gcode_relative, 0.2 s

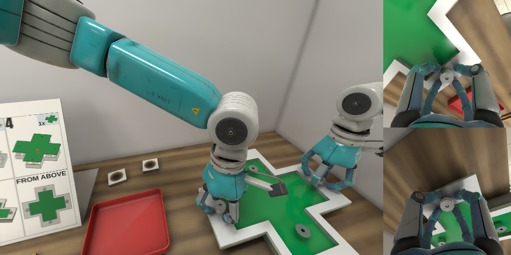R 546 -171 69, 0 1 -100, -83 56 0, 35, tips 0 -24 123, 24 0 123, 0 24 123, -25 0 123. L 376 50 72, 0 0 -100, -79 -62 0, 36, tips 0 25 123, 25 0 123, 0 -25 123, -25 0 123. Base. Head 22 31. Camera 160 33 398, 79 31 -52, 37 -93 0

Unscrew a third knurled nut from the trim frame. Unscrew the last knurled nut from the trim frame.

T1 G91 G1 X-0.1 Y-0.1 Z-0.4 A-0.2 B0.0 C-23.7 S35.7
T2 G91 G1 X0.1 Y-0.4 Z-0.6 A0.0 B-0.1 C-23.7 S35.4
